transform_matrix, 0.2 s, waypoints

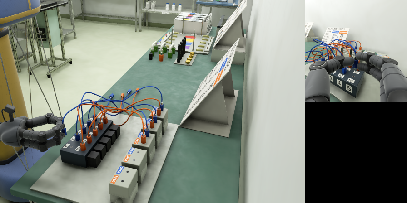R 746 -637 132, 92 39 -2, 39 -92 1, 4, tips 0 -16 159, 15 8 161, -15 13 160. Camera 1176 -1233 622, -22 84 -49, 97 26 2
matrix: 0.015 0.390 0.921 0.746 0.018 -0.921 0.390 -0.637 1.000 0.011 -0.020 0.132; gripper: 0.004; thumb: 0.000 -0.016 0.159; index: 0.015 0.008 0.161; middle: -0.015 0.013 0.160

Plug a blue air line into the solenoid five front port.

matrix: 0.002 0.385 0.923 0.756 0.020 -0.923 0.385 -0.631 1.000 0.018 -0.009 0.111; gripper: 0.000; thumb: 0.000 -0.013 0.157; index: 0.015 0.005 0.159; middle: -0.015 0.010 0.159
